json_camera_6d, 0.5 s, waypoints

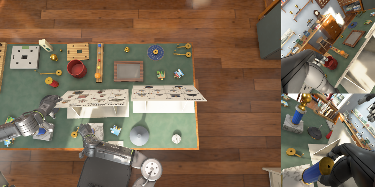R -302 214 1085, 0 15 99, -67 -74 11, 35, tips 12 15 104, 20 62 105, 5 62 105, -9 36 47, -18 35 43. L -416 73 963, 0 20 98, -26 95 -19, 81, tips 13 10 103, 18 -89 104, 3 -90 105, -11 -90 102, -24 -88 86. Base. Camera 2115, 0 -20 -98
{"right": {"position": [-0.302, 0.214, 1.085], "rotation": [-0.746, 0.659, -0.102, -0.666, -0.737, 0.111], "gripper": 0.035, "thumb": [0.012, 0.015, 0.104], "index": [0.020, 0.062, 0.105], "middle": [0.005, 0.062, 0.105], "ring": [-0.009, 0.036, 0.047], "little": [-0.018, 0.035, 0.043]}, "left": {"position": [-0.416, 0.073, 0.963], "rotation": [0.967, 0.250, -0.054, -0.255, 0.948, -0.191], "gripper": 0.081, "thumb": [0.013, 0.010, 0.103], "index": [0.018, -0.089, 0.104], "middle": [0.003, -0.090, 0.105], "ring": [-0.011, -0.090, 0.102], "little": [-0.024, -0.088, 0.086]}, "base": [0.000, 0.000, 0.000]}

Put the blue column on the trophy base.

{"right": {"position": [-0.301, 0.230, 1.157], "rotation": [-0.746, 0.659, -0.102, -0.666, -0.737, 0.113], "gripper": 0.020, "thumb": [0.015, 0.039, 0.098], "index": [0.017, 0.049, 0.102], "middle": [0.005, 0.048, 0.100], "ring": [-0.009, 0.035, 0.047], "little": [-0.018, 0.034, 0.043]}, "left": {"position": [-0.416, 0.073, 0.963], "rotation": [0.967, 0.250, -0.054, -0.255, 0.947, -0.193], "gripper": 0.081, "thumb": [0.013, 0.010, 0.103], "index": [0.018, -0.089, 0.104], "middle": [0.003, -0.090, 0.105], "ring": [-0.011, -0.090, 0.102], "little": [-0.024, -0.088, 0.086]}, "base": [0.000, 0.000, 0.000]}
